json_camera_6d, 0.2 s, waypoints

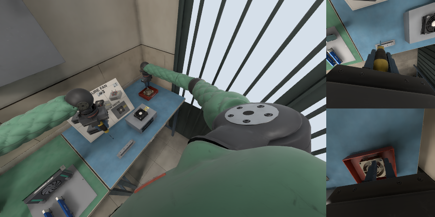R -158 -230 1111, -1 64 77, 58 -62 52, 22. L -321 97 583, 0 63 77, 91 -33 27, 29. Base. Head -38 50. Camera 773, 0 -64 -77
{"right": {"position": [-0.158, -0.230, 1.111], "rotation": [-0.812, -0.454, 0.367, 0.583, -0.621, 0.523], "gripper": 0.022}, "left": {"position": [-0.321, 0.097, 0.583], "rotation": [-0.425, -0.700, 0.574, 0.905, -0.329, 0.268], "gripper": 0.029}, "base": [0.000, 0.000, 0.000], "head": [-0.664, 0.872]}

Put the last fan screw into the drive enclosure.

{"right": {"position": [-0.158, -0.227, 1.116], "rotation": [-0.812, -0.454, 0.367, 0.584, -0.621, 0.523], "gripper": 0.022}, "left": {"position": [-0.321, 0.097, 0.583], "rotation": [-0.425, -0.700, 0.574, 0.905, -0.330, 0.268], "gripper": 0.000}, "base": [0.000, 0.000, 0.000], "head": [-0.664, 0.872]}
